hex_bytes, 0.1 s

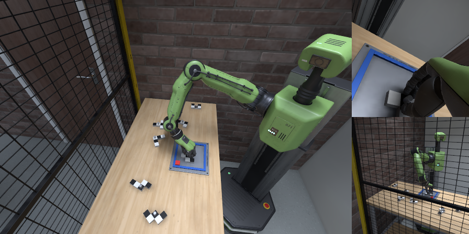R 67 767 529, 0 100 -8, 89 -3 -45, 16, tips 15 31 125, 24 61 126, 6 63 126, -10 40 63. Base. Camera 803, 0 67 74, 100 0 0

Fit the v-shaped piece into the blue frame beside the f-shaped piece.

7F47F778D7BF81C814D41800800800800800800800800800800800800800800800
